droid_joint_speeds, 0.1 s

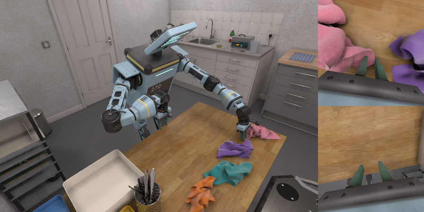R joints 89 54 -77 140 79 -97 84, 314 -202 942, 0 0 -100, -1 -100 0, 42. L joints 88 12 -81 28 71 -60 16, 687 237 767, 22 0 -97, -4 -100 -1, 20. Torso joints 456. Base. Camera 931 -813 1651, -61 58 -54, 71 71 -4

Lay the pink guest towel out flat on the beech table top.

[0.00, 0.00, 0.00, 0.00, 0.00, 0.00, 0.00, 0.62, -0.01, 0.01, 0.02, 0.00, 0.02, 0.00, -0.02, 0.83, 0.000, 0.000, 0.000, 0.00]
